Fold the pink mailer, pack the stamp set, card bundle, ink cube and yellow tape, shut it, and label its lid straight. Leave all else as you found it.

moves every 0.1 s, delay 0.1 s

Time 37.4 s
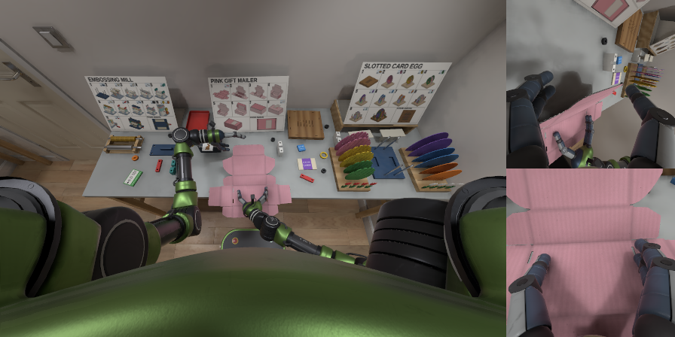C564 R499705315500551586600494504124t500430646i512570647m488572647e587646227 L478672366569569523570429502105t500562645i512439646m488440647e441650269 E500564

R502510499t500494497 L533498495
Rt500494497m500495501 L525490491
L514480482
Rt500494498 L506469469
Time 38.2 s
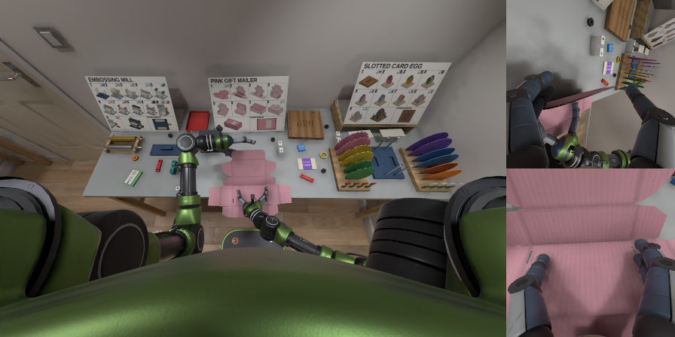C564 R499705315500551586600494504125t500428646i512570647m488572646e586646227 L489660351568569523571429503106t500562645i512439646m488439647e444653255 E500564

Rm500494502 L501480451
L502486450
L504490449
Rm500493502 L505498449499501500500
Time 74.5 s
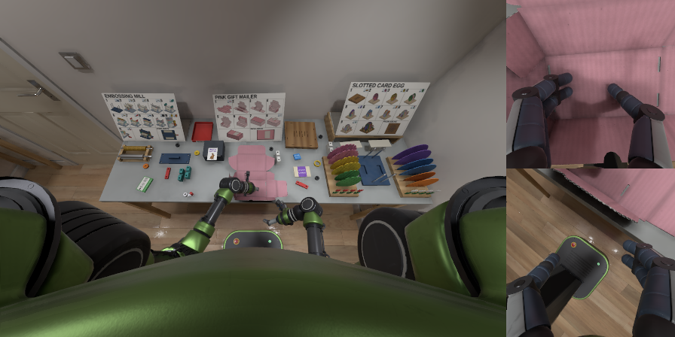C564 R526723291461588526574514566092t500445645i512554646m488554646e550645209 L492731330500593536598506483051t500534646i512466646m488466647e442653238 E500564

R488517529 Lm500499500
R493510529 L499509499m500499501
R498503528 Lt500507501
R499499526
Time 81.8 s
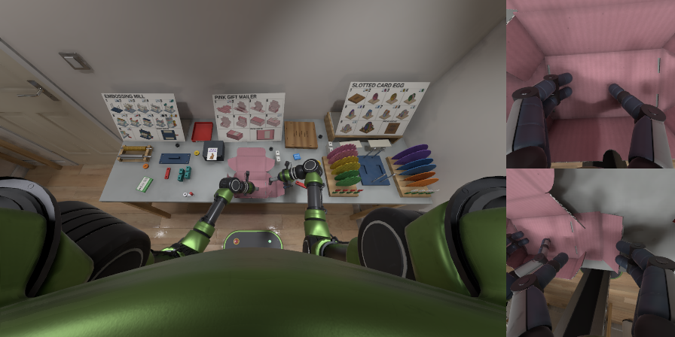C564 R533717330472596500596528499069t500458645i512544647m488544647e555653246 L492731331500593535599506484053t500535645i512466646m488465647e441653238 E500564

R482501500i500493500m500494500
Ri500497501
R496501500i500500501m500501501
Ri500503501m500503501
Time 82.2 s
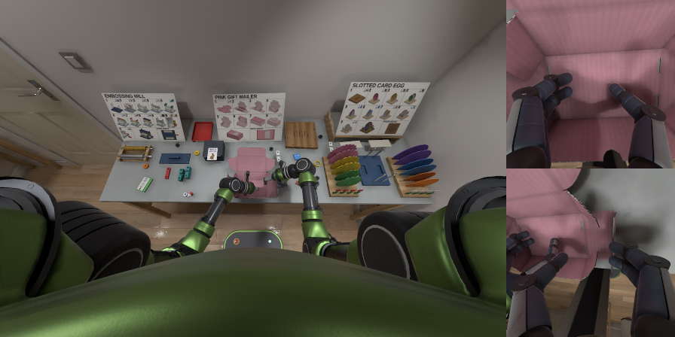C564 R527716330477597500597523499059t500458645i512534646m488534646e555653245 L492731330500594535599506484053t500536646i512466646m488466647e442653238 E500564

Ri500504501m500505501
Ri500505501m500506501
Ri500506501m500507501
Ri500506501m500507501
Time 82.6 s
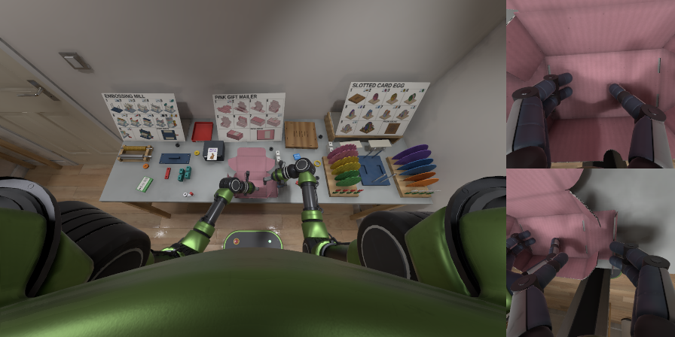C564 R527716330476597500597524500061t500458645i512536646m488536646e555653245 L492731330500594535599506484053t500536646i512466646m488466647e442653238 E500564

Ri500506500m500507500
Ri500505500
Ri500504500m500505500
Rm500504501
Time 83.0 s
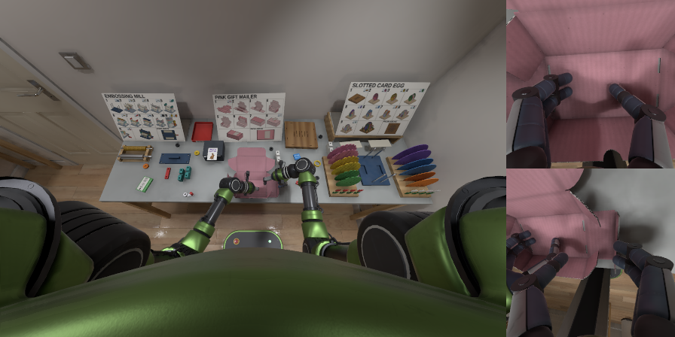C564 R527715330477597500597523500066t500458645i512541646m488541646e555653245 L492731331500594535599506484053t500536646i512466646m488466647e442653238 E500564

hold
Lt500506501
Rm500502501
Ri500500501m500501501
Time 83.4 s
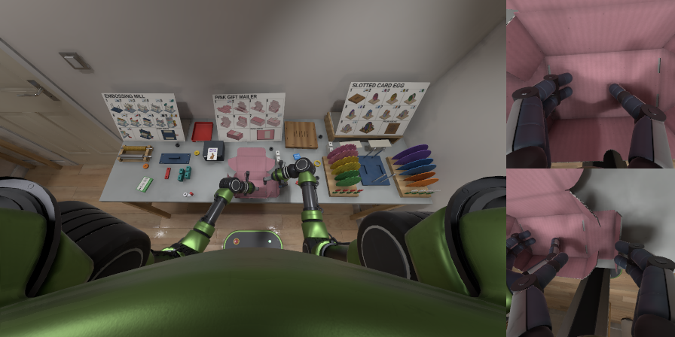C564 R527715330477597500597523499068t500458645i512543646m488543646e555653245 L492731331500594535599506484053t500536646i512466646m488466647e442653238 E500564

R503501500
R513495500i500499501m500500501
R525493500499501503500t500501500i500500499 Lm500490501
R539497500500501508500t500504500i500497499m500497499
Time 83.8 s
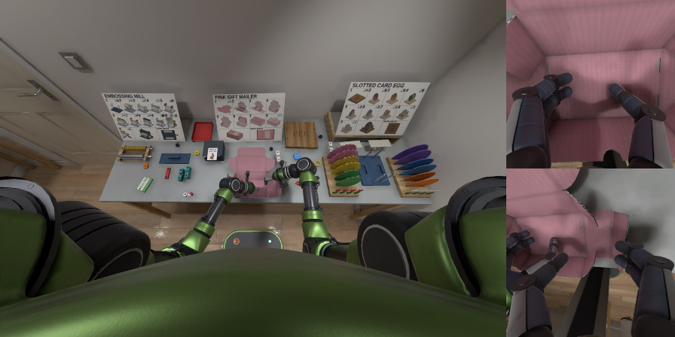C564 R529715330476597500597524500068t500458645i512543647m488543647e555653244 L492731330500594535599506484053t500536646i512466646m488466647e442653238 E500564

R545507500500500514500t500508499i500495499m500494499
R541522500500500518500t500503500i500495500m500496499
R528530501500500517500t500503500i500495500m500495500
R512532501500500512500i500495500m500495500 Lt500506501
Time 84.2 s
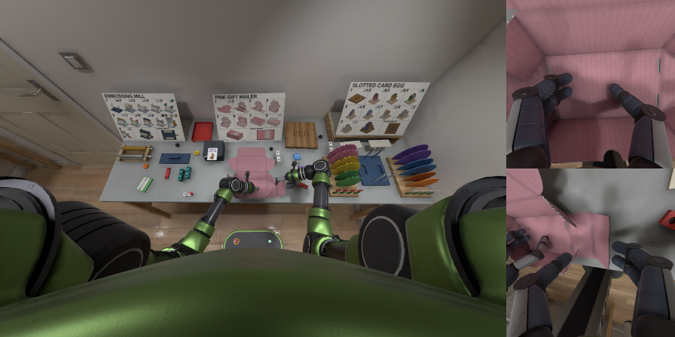C564 R542718330462592500592538499058t500463645i512538646m488539646e556653248 L492731330501594535599505484053t500536646i512466646m488465646e442653238 E500564

R496527501500500504500t500503500i500498500m500498500
R483520500500500495500t500501500i500499500m500499500
R476514499500500486500t500509500i500491500m500491500 Lm500491502
R474509499499500477500t500505500i500489500m500489500
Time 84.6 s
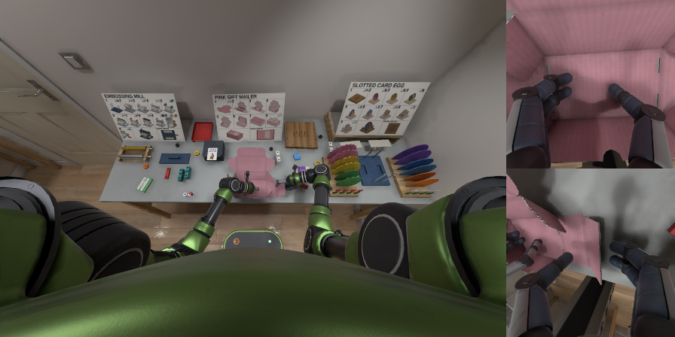C564 R541726330458591500591542499053t500465645i512535646m488535647e557653253 L492731330501594535599505484053t500535646i512466646m488465646e441653238 E500564

R479506500500500471500t500510500i500488500m500488500
R488504502500500471500t500505500i500496500m500496500 Lm500492502
R496503501501500473500t500504499m500498499
R500503501501500476500t500505499i500498499m500497499
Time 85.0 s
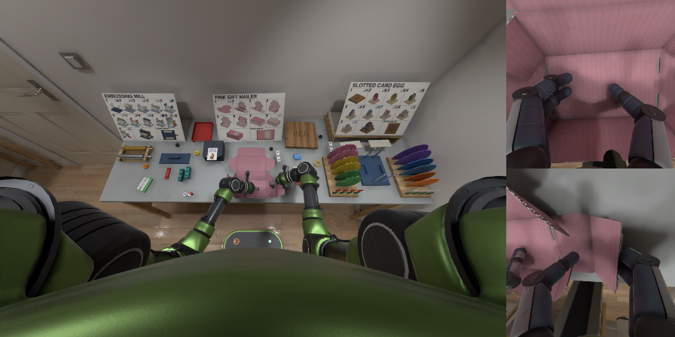C564 R536729330487599499599513499032t500475645i512524646m488525647e556653247 L492731330501594535599505484053t500536646i512466646m488465647e442653238 E500564

R500503500500500478500t500508498i500493498m500493498
R497502500500500481500m500494499
R494501501500500481500t500506499i500495499m500495499
R493499501500500480500i500496500m500496500
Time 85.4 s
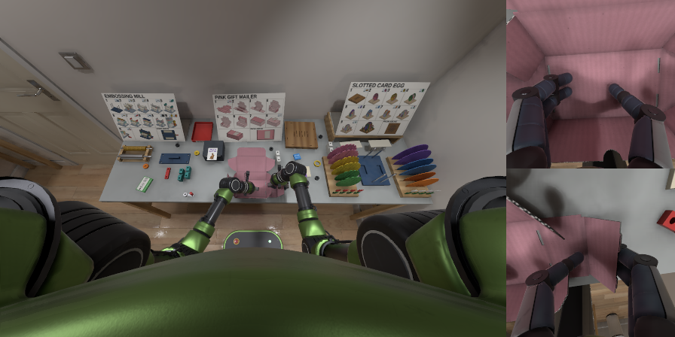C564 R536729330512599499599488499020t500482643i512519645m488519645e555653246 L492731330501594535599505484053t500536646i512466646m488465647e442653238 E500564

R493499501500500481500t500501500i500498500m500498500
Rt500502500i500497500m500498500
hold
Rt500503499i500496499m500496499
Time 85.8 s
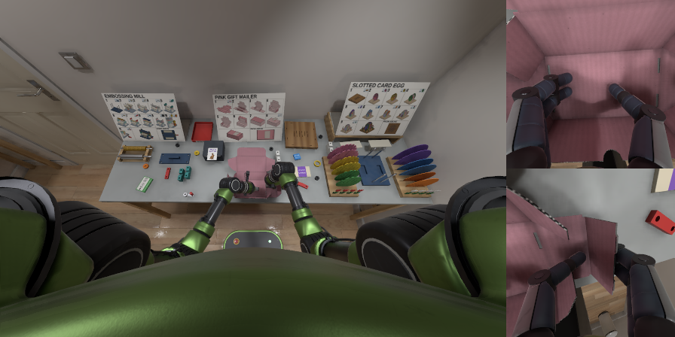C564 R535729330530595499595470499015t500485643i512517645m488517645e555653248 L492731330501594535599505484053t500536646i512466646m488465647e442653238 E500564

Rt500503499i500496499
Rm500496500
Rt500502500i500497500m500497500
Ri500497500m500497500
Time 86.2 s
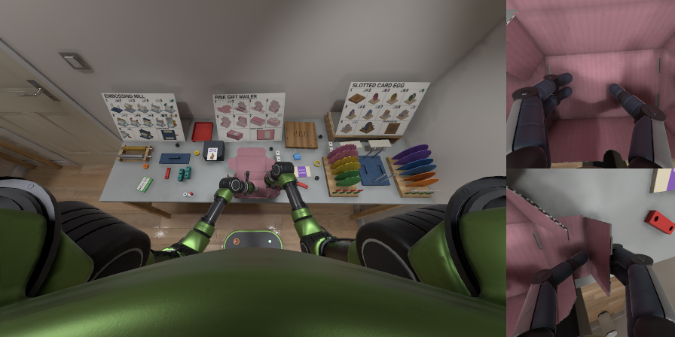C564 R535729330531595499595469499009t500488642i512515645m488514645e555653248 L492731330501594535599505484053t500536646i512466646m488465647e442653238 E500564

Rt500502500 Lt500505500m500492501
Rt500502500i500497499m500497499 Lm500493502
Rt500502500i500497499m500497499
Ri500497499
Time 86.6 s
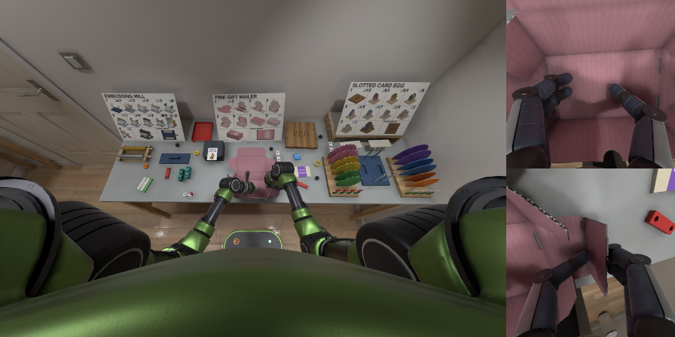C564 R535729330531595499595469499005t500490642i512513645m488513645e555653248 L492731330500594535599506484053t500536645i512466646m488465646e442653238 E500564

Rt500501500i500497500m500497500 Lt500505501
Rt500501500i500497500
Rt500501500m500497500
Rt500502500i500497499m500497499
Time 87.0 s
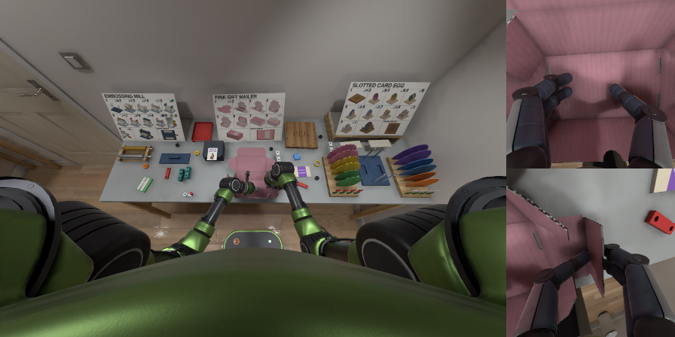C564 R535729330531595499595469499002t500492642i512511645m488511645e555653248 L492731330500594535599506484053t500536645i512466646m488465647e442653238 E500564

Ri500497499m500497499
Rt500502500i500497499m500497499 Lt500504501
hold
Ri500497499m500497499
Rt500502499
hold
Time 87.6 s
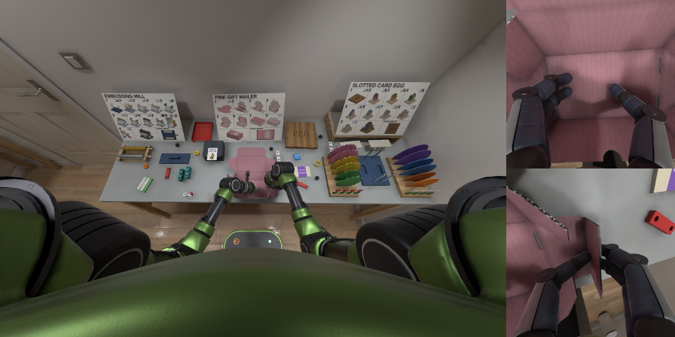C564 R535729330531595499595469499000t500493643i512510645m488509645e555653248 L492731330500594535599506484053t500536645i512466646m488465647e442653238 E500564

hold
hold
hold
R499500500
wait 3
R498492499502500500500 Lt500504502
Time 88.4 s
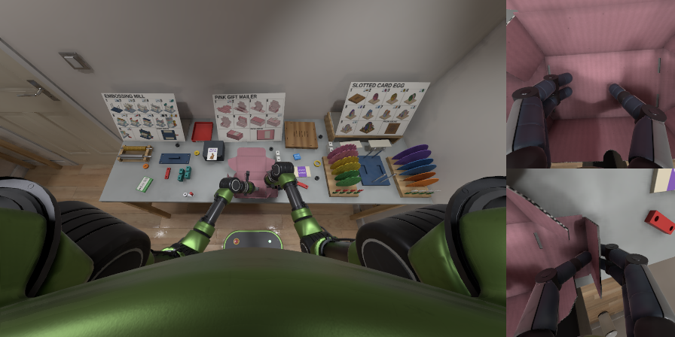C564 R534729330531595499595469499000t500493642i512510645m488509645e555653248 L492731330500594535599506484053t500536645i512466646m488465647e442653238 E500564

R496484498503499501500
R494477498505499503500 Lt500504501
R491476498506499504500 Lt500504501
R488478498506498504500 Lm500494501
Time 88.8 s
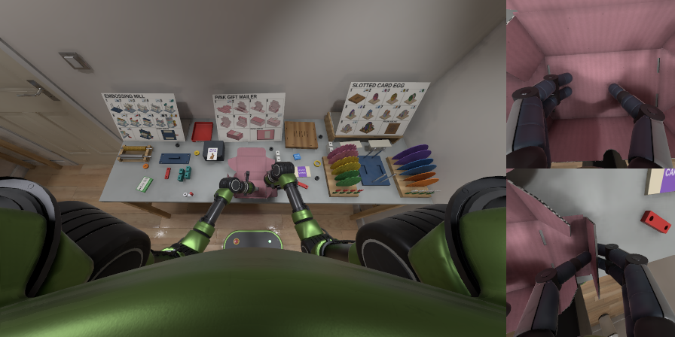C564 R533725329529596503596471499000t500493642i512510645m488509645e555653245 L492731330501594535599505484053t500535646i512466646m488465647e442653238 E500564

R485481499506498503500
R483483499506498503500
R482485499506499504500
R483487500504499508500 Lt500504500
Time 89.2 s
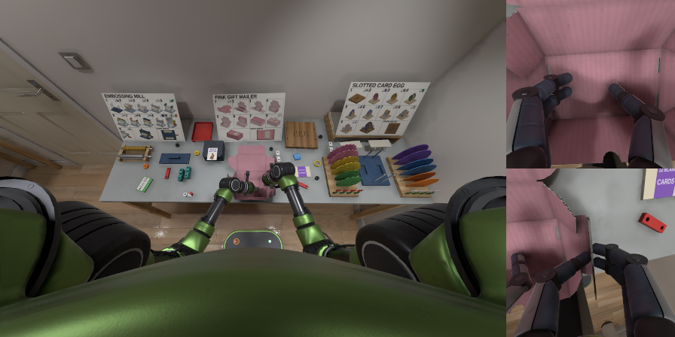C564 R529718329525596510597475499000t500493642i512510645m488509645e557653241 L492731330501594535599505484053t500535646i512466646m488465647e442653238 E500564

R485491500502500513500
R492498500501500520500
R499504500502500526500i500498500m500498500
R504509500504500531500t500501500i500499500m500499500 Lm500495502
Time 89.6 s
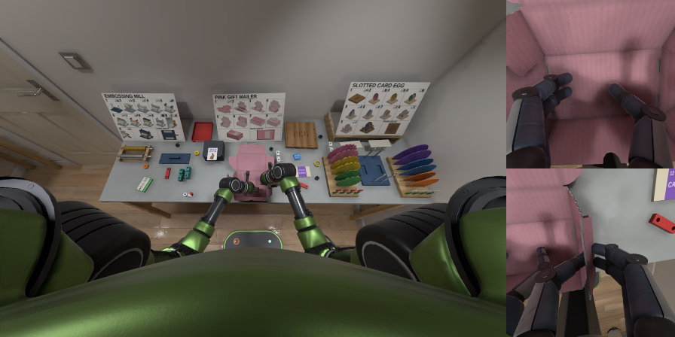C564 R524715329513598513599487499000t500493643i512509645m488509645e557653239 L492731330501594535599505484053t500536645i512466646m488465646e442653238 E500564

R505511500506500534500t500499500i500501500m500501500
R503512500508502534500t500499500i500502500m500500499
R500513500508503534500t500501499i500499500m500497499
R497509500508504534500t500500499i500501500m500499500
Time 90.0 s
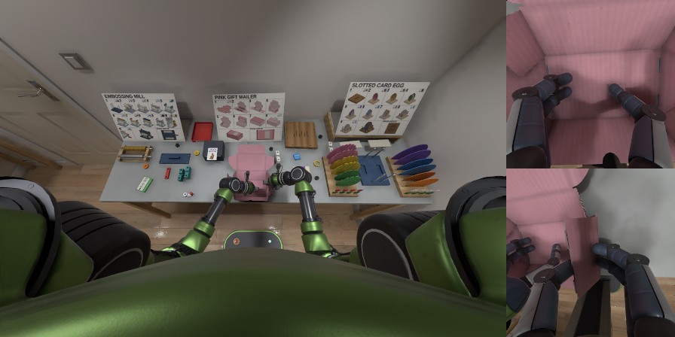C564 R524717329478596519597522499005t500490644i512512645m488514645e555652234 L492731331500593536599506484053t500535645i512466646m488465647e441653239 E500564

R494506500508504534500t500496500i500504500m500505502
R492501500507504535500t500483501i500515501m500517502
R492496500506505535500t500489502i500508501m500510502
R493491500505505534500t500487501i500512501m500516501
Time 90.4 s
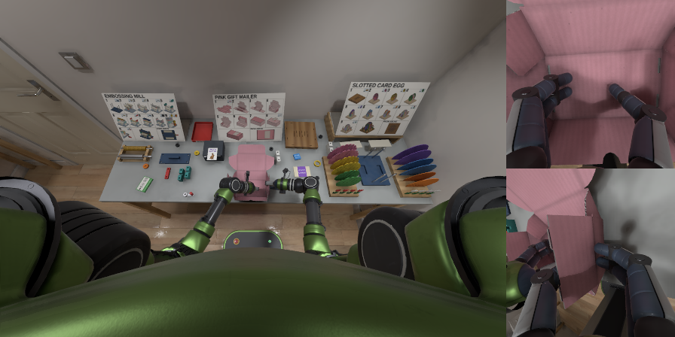C564 R522719329445579528582557499015t500484644i512516645m488518646e553652235 L492731330500594535599506484053t500536645i512466646m488465647e442653238 E500564

R493487500504504532500t500485501i500516501m500521500
R489487501503503525500t500477501i500523501m500530498 Lm500496501
R484489501501502516500t500477500i500523500m500532496 Lt500503501
R481494500500501508500i500516500m500525496
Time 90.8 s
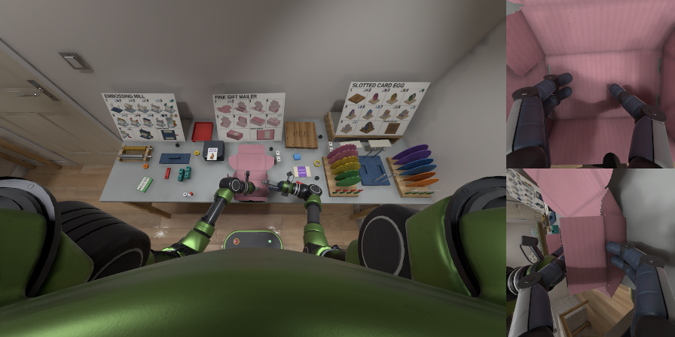C564 R519714329422553534556583499057t500464646i512535647m488543646e554653240 L492731330500594535599506484053t500536645i512466646m488465647e442653238 E500564

R480498499i500511499m500505500 L498509498
R485501499t500497500i500506499m500491502 Lm500496502
Rm500487503
Ri500499500m500485503
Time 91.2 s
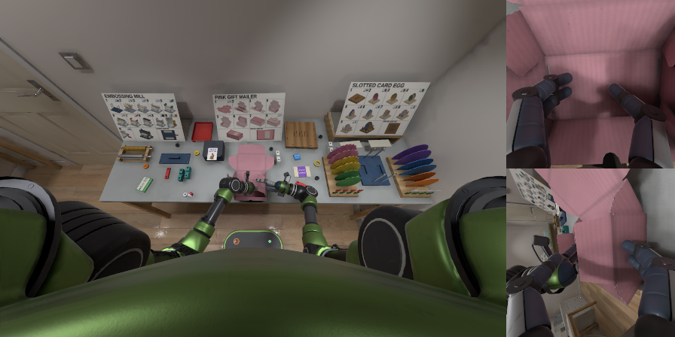C564 R514713329419548535551586499092t500449645i512553646m488563644e554653239 L492731330501593535599505484053t500535645i512466646m488465646e442653238 E500564

Ri500497500m500484502
Rm500485502 Lm500497501
R500500501m500487501
R508501501500500499500m500489501
